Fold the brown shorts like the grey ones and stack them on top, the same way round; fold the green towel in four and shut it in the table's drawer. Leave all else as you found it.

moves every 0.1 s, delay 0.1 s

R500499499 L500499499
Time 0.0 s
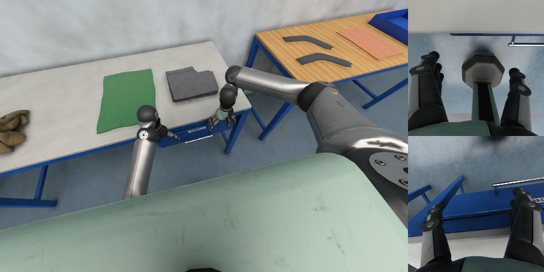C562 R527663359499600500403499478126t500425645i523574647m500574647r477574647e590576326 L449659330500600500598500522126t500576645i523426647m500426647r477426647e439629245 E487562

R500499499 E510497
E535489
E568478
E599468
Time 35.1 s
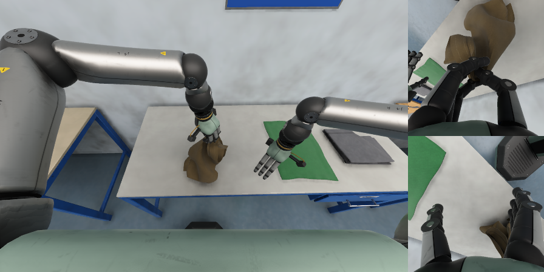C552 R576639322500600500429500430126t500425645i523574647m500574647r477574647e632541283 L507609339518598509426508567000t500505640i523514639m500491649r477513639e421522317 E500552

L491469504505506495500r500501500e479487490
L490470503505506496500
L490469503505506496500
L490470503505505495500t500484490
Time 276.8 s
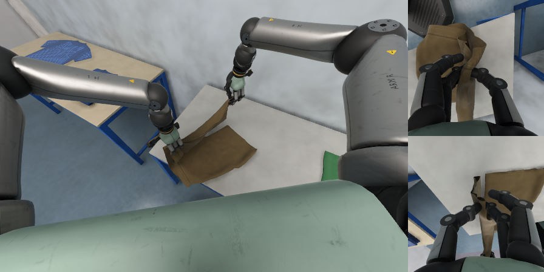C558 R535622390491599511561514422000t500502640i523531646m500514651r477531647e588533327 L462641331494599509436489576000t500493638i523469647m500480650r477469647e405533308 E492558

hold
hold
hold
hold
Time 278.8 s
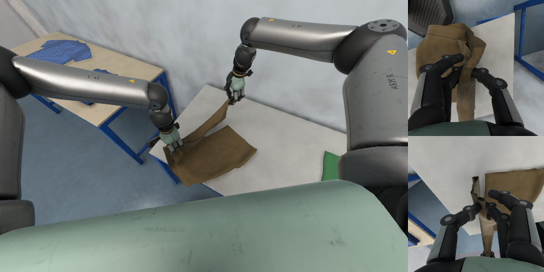C558 R535622390492599511561514422000t500502640i523531646m500514651r477531647e588533326 L462641331494599509436489576000t500493638i523469647m500480650r477469647e405533308 E492558

R502501495501501501500
R502502495 L501500497500500499500
R503503495 L501501497
R503503494501500500500 L501501497
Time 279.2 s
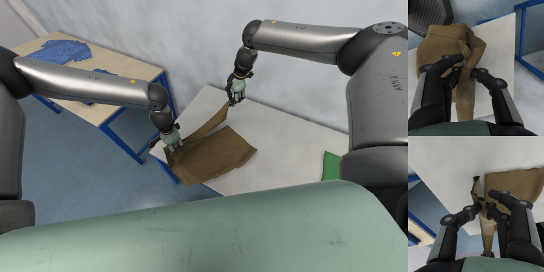C558 R536624388491599512560515422000t500502640i523531646m500514651r477531647e591534326 L463642330495599509436490576000t500492638i523469647m500479650r477469647e405534308 E492558

R503503494 L502501497
R504504493501500501500 L503502496
R504505493 L503502495
R505506492501500501500 L503502495
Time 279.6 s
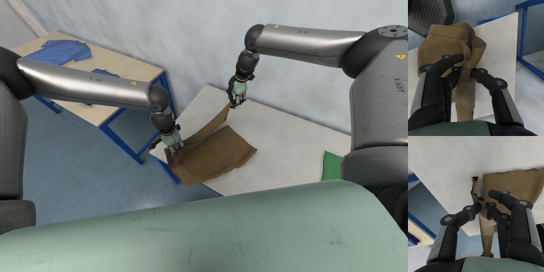C558 R538626386490599513560516422000t500502640i523531646m500514651r477531647e595535324 L464643330495599509436490577000t500492638i523469647m500479651r477469647e406534308 E492558

R506507491502500501500 L503503495
R506509491503500502500 L503505494501500501500
R507511491503500502500 L504505493
R508512489503500502500 L506506492502500501500
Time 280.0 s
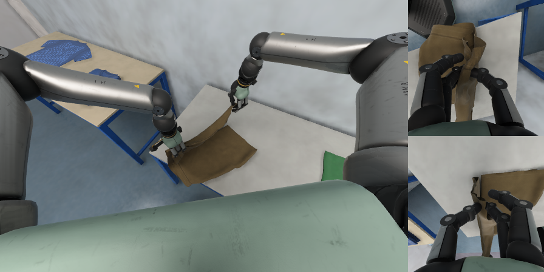C558 R541630383488598516560520422000t500502640i523531646m500514651r477531647e601538321 L465645328494599510437489576000t500493638i523469647m500480650r477469647e408536310 E492558

R509511488503500503500 L507506492
R510509487503500503500 L508505491502500501500
R512506485503500503500 L509505488502500502500
R514504482504500503500 L509505486503500502500e516502506
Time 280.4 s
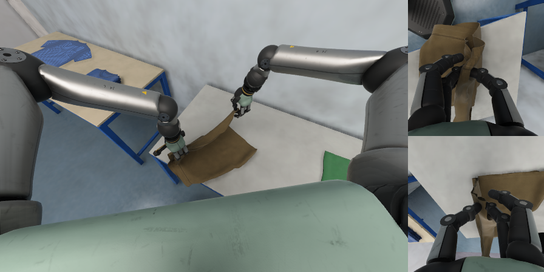C558 R545635378484597520559526423000t500502640i523531646m500514651r477531647e611541315 L469648324492599512437485576000t500492638i523469647m500479651r477469647e413538312 E492558

R515503481504500503500 L511504486503500501500
R516503480504500503500 L511504485503500501500
R516504480504500503500 L511505485502500502500
R514505481504500503500 L510505486502500502500
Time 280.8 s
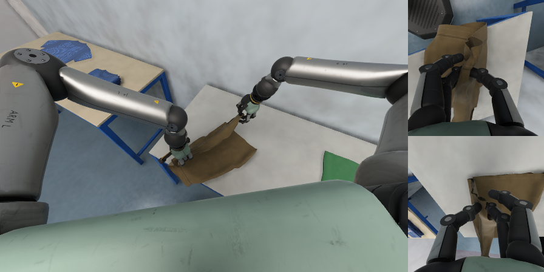C558 R552637370480594526557533425000t500502640i523531646m500514651r477531647e622544305 L473650319490598516437481575000t500493638i523469647m500480650r477469647e421540314 E492558

R514507481503500503500 L509506487502500502500
R513509482503500502500 L508508487502500501500
R513512483504500502500 L508510488503500501500
R513516483504500503500 L507511489503500501500
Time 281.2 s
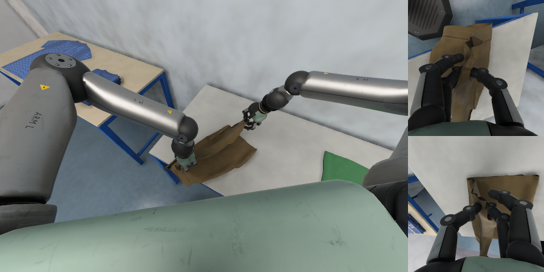C558 R558641363476592531556539427000t500502640i523531646m500514651r477531647e630547295 L477654314487597520438477575000t500493638i523469647m500480650r477469647e429544316 E492558

R513518483503500503500 L507512490502500502500
R512520484503500503500 L507513489502500502500
R510520486503499502500 L506513491502500501500e523503501
R510520487503500502500 L505513492502500501500e526499500
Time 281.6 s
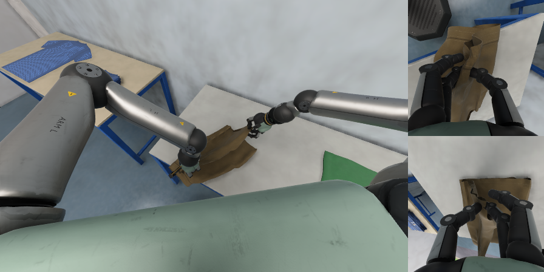C558 R563648357472589535554545429000t500502640i523531646m500514651r477531647e634550288 L480659310485596523438473574000t500492638i523469647m500479651r477469647e436548317 E492558

R509519488504500503500 L504511493502500501500e521502500
R508517489 L504510492502500501500
R506516490502500502500e502503495 L502510493
R505515492502500502500 L502509495501500500500
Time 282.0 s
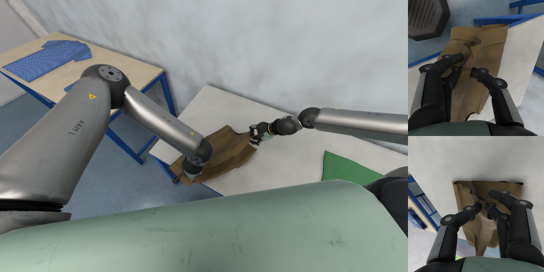C558 R567657352469587539553550431000t500502640i523531646m500514651r477531647e637553281 L483664307483595526439469573000t500493638i523469647m500480650r477469647e446550317 E492558

R504514493502500501500 L502508496
R504513493502500501500 L502508495501500501500
R505512493502500501500 L502508495
R505512493 L502507496501500500500
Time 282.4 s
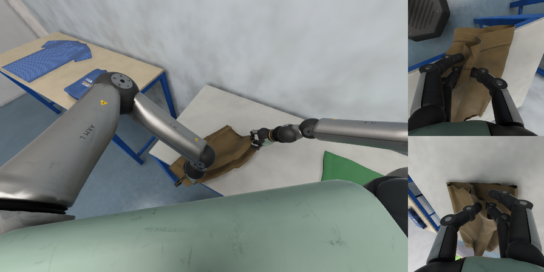C558 R569664349468585542552553433000t500502640i523531646m500514651r477531647e638554280 L484668305482595527439468573000t500492638i523469647m500480650r477469647e450554316 E492558

R503511494502500501500 L501506497501500500500e499511499
R501510496 L500505497e499512498
R501509496501500501500 L500505497
R501509496501500501500 L500505498501500500500
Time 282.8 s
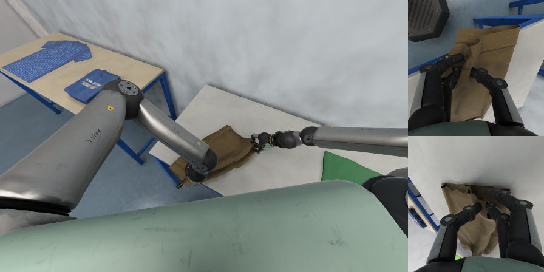C558 R571669348466584543551555434000t500502640i523531646m500514651r477531647e637556280 L485671304482594527439467572000t500492638i523469647m500479651r477469647e450559316 E492558

R501507497 L500504498
R501504498
L499500499
hold
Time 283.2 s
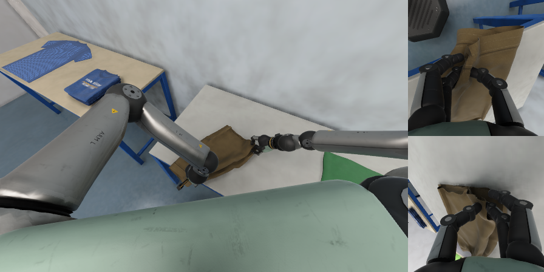C558 R571672347466583544550556434000t500502640i523531646m500514651r477531647e637557280 L485673304482594528439467572000t500493638i523469647m500480650r477469647e451560315 E492558

hold
Rt500499499i500485500m500487492r500484500 Lt500505500i500517500m500510495r500517500
Rt500471506i500488500m500505494r500488500 Lt500533508i500514500m500505495r500514500
Rt500463505i500494500m500510493r500494500 Lt500537505i500508500m500501494r500508500
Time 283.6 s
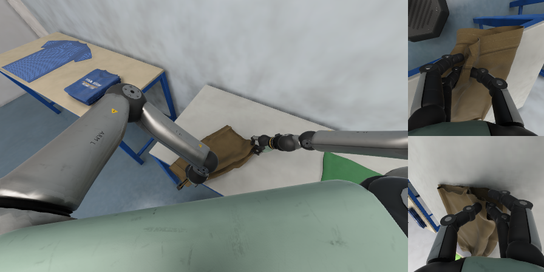C558 R571672347466583544550556434000t500501640i523525647m500515650r477525647e637557280 L485673304482594528439467572000t500494638i523476647m500480650r477475647e451560315 E492558

Rt500457504i500504500m500516494r500504500 Lt500541502i500497499m500495495r500497499
Rt500477501i500509500m500515499r500509500 Lt500522501i500491500m500488500r500492500
Rt500491500i500511500m500512502r500511500 Lt500509500i500489500m500487502r500489500
Rt500497500i500512500m500510503r500512500 Lt500504500i500488500m500487502r500488500
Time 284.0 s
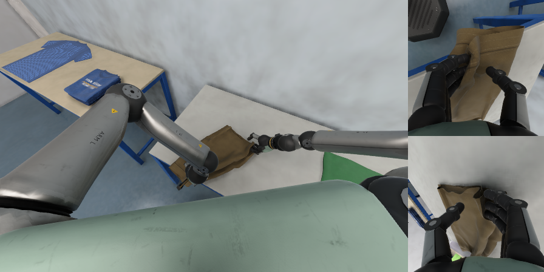C558 R571672347466583544550556434047t500463645i523526647m500528644r477526647e637557280 L485673304482594528439467572039t500534644i523475647m500476645r477475647e451560315 E492558

Rt500495500i500512500m500510502r500512500 Lt500506500i500488500m500487501r500488500
Rt500492500i500512500m500511501r500512500 Lt500509500i500488500m500488500r500488500
Rt500490500i500511500m500511500r500511500 Lt500512500i500488500m500488500r500488500
Lt500510500i500490500m500490500r500490500
